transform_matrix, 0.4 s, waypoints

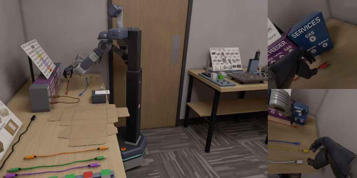R 378 -198 174, -3 21 -98, 99 17 0, 28, tips 15 25 124, 24 69 125, 6 68 125, -10 40 66, -21 39 59. L 571 78 59, 13 -4 -99, -81 -58 -9, 22, tips 15 -28 125, 24 -65 125, 6 -66 125, -10 -40 67, -22 -39 59. Base. Camera -662 1744 667, 28 -89 -35, -95 -31 2
right matrix: -0.166 0.986 -0.033 0.378 0.963 0.169 0.210 -0.198 0.212 0.003 -0.977 0.174; gripper: 0.028; thumb: 0.015 0.025 0.124; index: 0.024 0.069 0.125; middle: 0.006 0.068 0.125; ring: -0.010 0.040 0.066; little: -0.021 0.039 0.059
left matrix: 0.574 -0.809 0.131 0.571 -0.812 -0.582 -0.037 0.078 0.107 -0.085 -0.991 0.059; gripper: 0.022; thumb: 0.015 -0.028 0.125; index: 0.024 -0.065 0.125; middle: 0.006 -0.066 0.125; ring: -0.010 -0.040 0.067; little: -0.022 -0.039 0.059
base: 0.000 0.000 0.000

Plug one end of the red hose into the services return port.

right matrix: -0.166 0.986 -0.033 0.378 0.963 0.169 0.209 -0.198 0.212 0.002 -0.977 0.174; gripper: 0.029; index: 0.024 0.070 0.126; middle: 0.006 0.069 0.125; little: -0.021 0.039 0.058
left matrix: 0.573 -0.809 0.131 0.582 -0.812 -0.582 -0.038 0.061 0.107 -0.085 -0.991 0.036; index: 0.024 -0.066 0.126; middle: 0.006 -0.066 0.126; little: -0.021 -0.039 0.059
